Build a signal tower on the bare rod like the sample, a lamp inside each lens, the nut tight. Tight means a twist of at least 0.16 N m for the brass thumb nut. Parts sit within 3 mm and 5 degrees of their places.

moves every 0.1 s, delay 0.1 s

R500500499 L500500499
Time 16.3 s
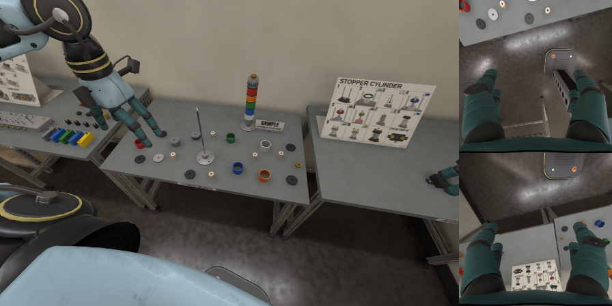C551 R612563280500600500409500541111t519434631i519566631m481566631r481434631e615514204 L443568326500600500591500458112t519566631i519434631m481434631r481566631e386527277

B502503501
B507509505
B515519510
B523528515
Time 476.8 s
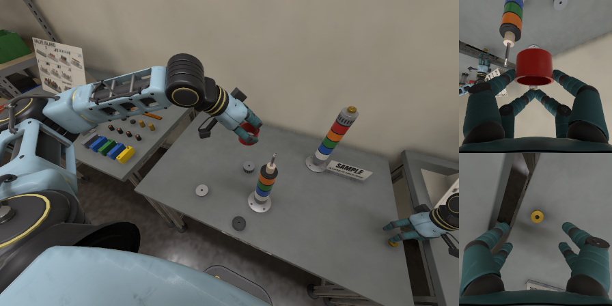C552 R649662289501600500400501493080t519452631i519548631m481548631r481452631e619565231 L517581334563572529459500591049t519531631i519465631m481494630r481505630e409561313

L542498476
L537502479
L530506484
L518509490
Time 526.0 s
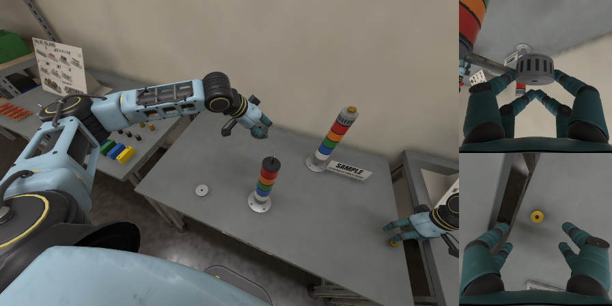C552 R649662289500600500400500493080t519452631i519548631m481548631r481452631e619565231 L525593353562572532455500589048t519531631i519467631m481495630r481505630e417562318

L506467470499505500500
L508479462
L510489456
L511496453
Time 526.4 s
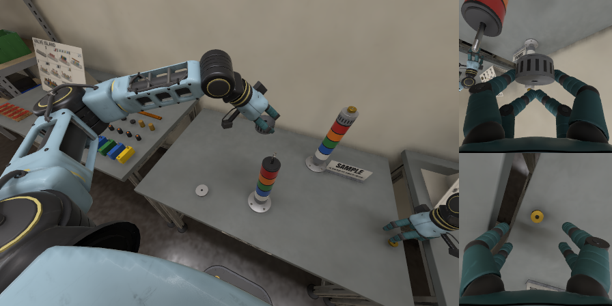C552 R649662289500600500400500493080t519452631i519548631m481548631r481452631e619565231 L528583343563572528459501591048t519531631i519467631m481495630r481505630e419559318

L511499453
L510503459
L508507468
L505509480
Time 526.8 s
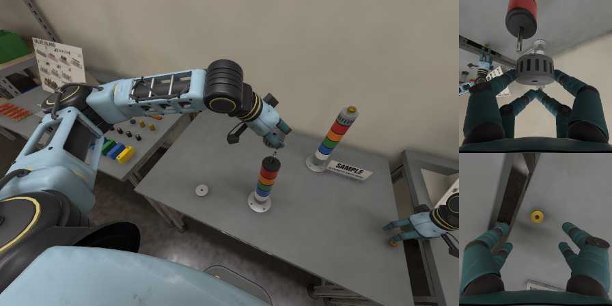C552 R649662289500600500400500493080t519452631i519548631m481548631r481452631e619565231 L532583329563572528459501591048t519531631i519467631m481495630r481505630e422560320

L502509491
L500506497
hold
L498501499
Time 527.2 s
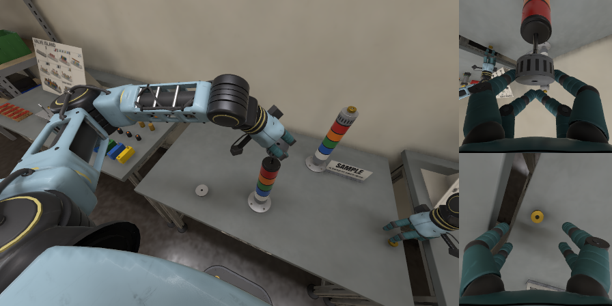C552 R649662289500600500400500493080t519452631i519548631m481548631r481452631e619565231 L533586326563572528459501591048t519531631i519467631m481495630r481505630e423561320

hold
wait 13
L499500500
L499502500
L499503500
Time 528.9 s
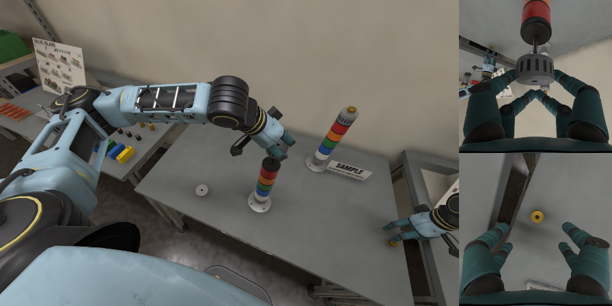C552 R649662289500600500400500493080t519452631i519548631m481548631r481452631e619565231 L533586326563572528459501591048t519531631i519467631m481495630r481505630e423561320

L499504500
L499503500
L499503499
L499503499
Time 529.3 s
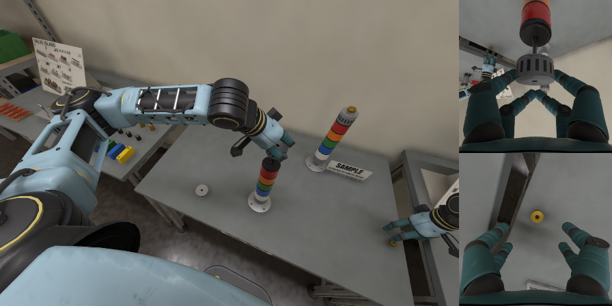C552 R649662289500600500400500493080t519452631i519548631m481548631r481452631e619565231 L533588326563572527459501591048t519531631i519467631m481495630r481505630e423561320

L499503499
L498503500
L498504500
L498504500
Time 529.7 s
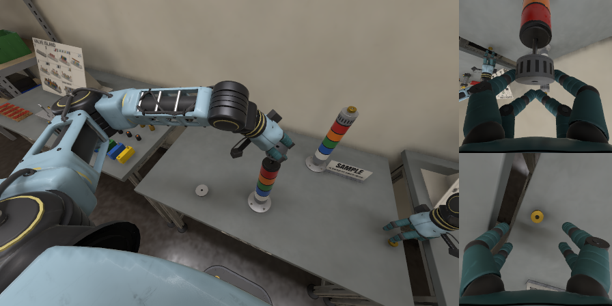C552 R649662289500600500400500493080t519452631i519548631m481548631r481452631e619565231 L533589326563572527459501591048t519531631i519467631m481495630r481505630e423562320

L499504500
L499503500
L499504500
L498504500
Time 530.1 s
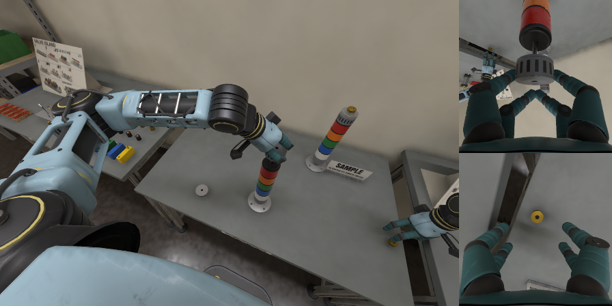C551 R650658290500600500400500494080t519452631i519548631m481548631r481452631e619561233 L534586328564572527460501592048t519531631i519467631m481495630r481505630e424559324

L498504500
L499503500
L499503500
L499503500
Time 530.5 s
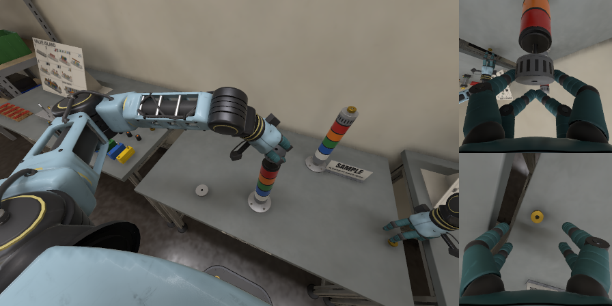C551 R650658290500600500400500494080t519452631i519548631m481548631r481452631e619561233 L534587328564572527460501592048t519530631i519467631m481495630r481505630e423559324

L499499500
hold
hold
hold
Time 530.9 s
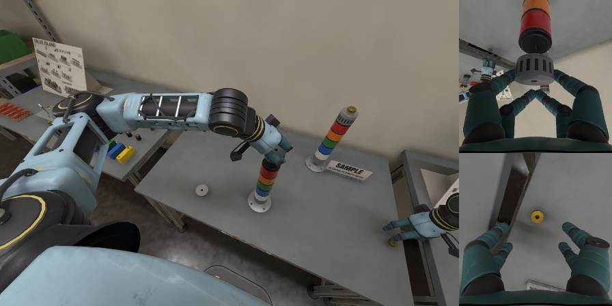C551 R650658290500600500400500494080t519452631i519548631m481548631r481452631e619561233 L534588328564572527460501592048t519530631i519466631m481495630r481505630e423559324

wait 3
L499500499
L499501499
L499502499
L499503499
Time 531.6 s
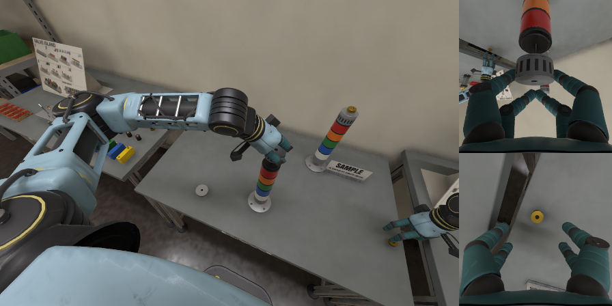C552 R649662289500600500400500493080t519452631i519548631m481548631r481452631e619565231 L533592326563572528459501591048t519530631i519467631m481495630r481505630e423563320

L499503499
L499504499t500488498i500523494
L498505499
L498506499
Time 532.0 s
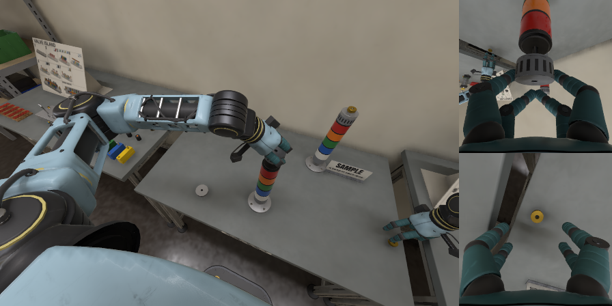C552 R649662289500600500400500493080t519452631i519548631m481548631r481452631e619565231 L533593326563572527459501591048t519531631i519467631m481495630r481505630e422564320

L498506500
L499507500
L499507500
L499507500
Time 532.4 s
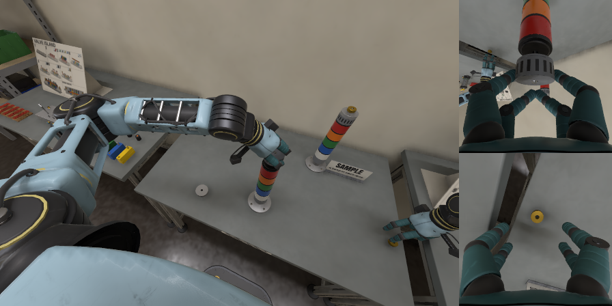C552 R649662289500600500400500493080t519452631i519548631m481548631r481452631e619565231 L533596326563572527459501591048t519531631i519467631m481495630r481505630e422565319

L499506500
L499507500
L499507500
L499507500
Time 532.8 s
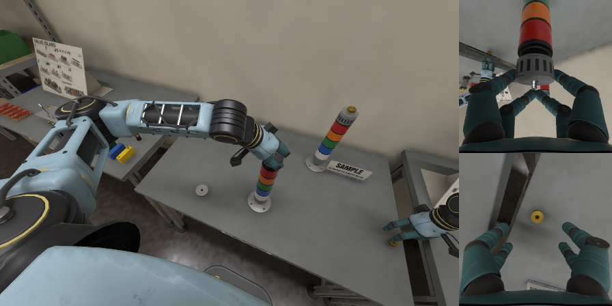C551 R650658290500600500400500494080t519452631i519548631m481548631r481452631e619561233 L534594328564572527460501592048t519531631i519467631m481495630r481505630e423562323

L499505500
L499504500
L499503500
hold
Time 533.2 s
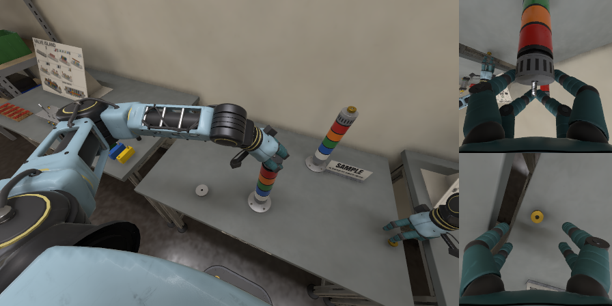C551 R650658290500600500400500494080t519452631i519548631m481548631r481452631e619561233 L534596328564572527460501592048t519531631i519467631m481495630r481505630e423563323

L499502500
L499502500
L499503500
L499503499
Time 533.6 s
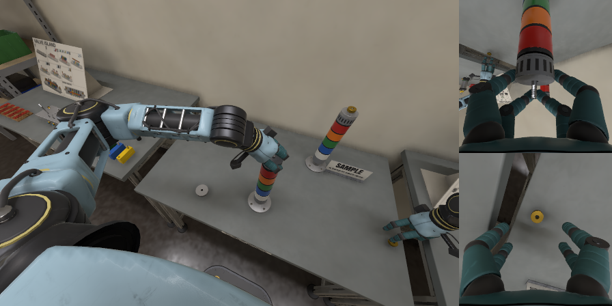C551 R650658290500600500400500494080t519452631i519548631m481548631r481452631e619561233 L534596328564572527460501592048t519531631i519467631m481495630r481505630e423563323

L499503500
L499503500
L499504500
L499499500
L499499500
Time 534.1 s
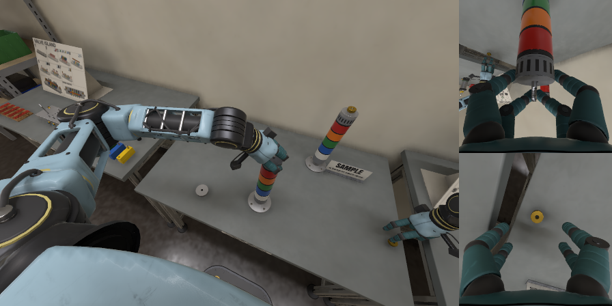C551 R650657290500600500400500494080t519452631i519548631m481548631r481452631e619561233 L534597328564572527460501592048t519531631i519467631m481495630r481505630e423563323

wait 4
Lt500491499i501516497m500512494r500488494
Lt500497500i500505500m500504499r500496499
Lt500501500i500499500m500499500r500501500
Lt500503500i500497500m500497500r500503500
Lt500506500i500495500m500494500r500506500
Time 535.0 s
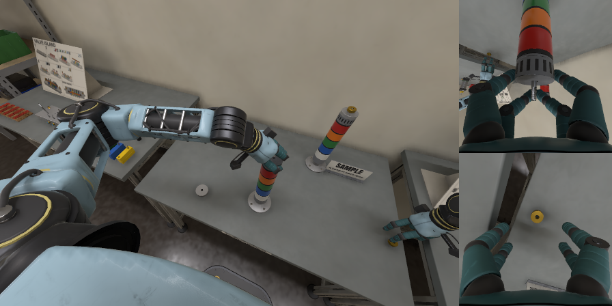C551 R650657290500600500400500494080t519452631i519548631m481548631r481452631e619561233 L534597328564572527460501592050t519532631i519465631m481494631r481507631e423563323

L499500499t500518499i500482499m500470500r500530500
Lt500520500i500478500m500461501r500539501
Lt500512500i500486500m500467500
Lt500501500i500498500
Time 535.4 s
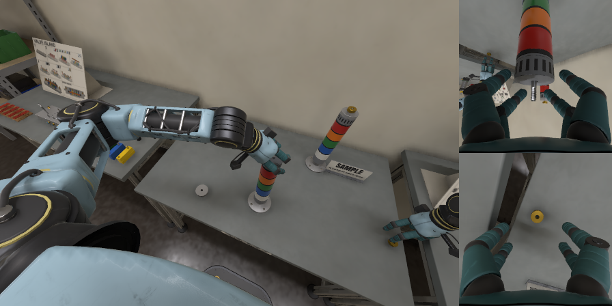C552 R649662289500600500400500493080t519452631i519548631m481548631r481452631e619565231 L533601326563572528459501591087t519550631i519448631m481465632r481536632e422567319

Li500506500
Lr500503499
hold
hold
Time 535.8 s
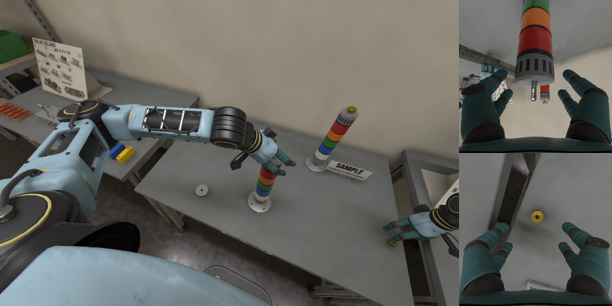C552 R649662289500600500400500493080t519452631i519548631m481548631r481452631e619565231 L533601326563572528459501591082t519549631i519451631m481453631r481547631e422567319

hold
L496502498
L493505497
L489510495
L484515493
L478522491
